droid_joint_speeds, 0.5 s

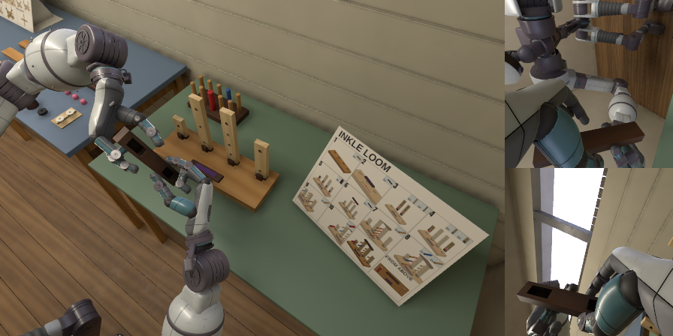R joints 55 19 -10 125 100 -35 44, 629 -16 1095, -24 90 35, 95 15 27, 15, tips 21 33 153, 23 81 155, 9 56 79. L joints 127 49 -66 108 146 -76 -139, 609 21 1142, 24 -87 -43, 95 12 28, 37, tips 21 -19 153, 21 -97 155, 9 -54 93. Torso joints 281. Base. Camera 545 -456 1637, 36 46 -81, 76 -65 -3

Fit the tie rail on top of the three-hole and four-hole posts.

[0.00, 0.00, 0.00, 0.00, 0.00, 0.00, 0.00, 1.00, 0.000, 0.000, 0.000, 0.000, 0.000, 0.000, 0.000, 0.000, 0.000, -0.01, -0.04, 0.00, -0.01, -0.03, 0.01, 0.01, 0.69, 0.000, 0.000, 0.000, 0.000, 0.000, 0.000, 0.000, 0.000, 0.000, 0.000, 0.000, 0.000, 0.000]
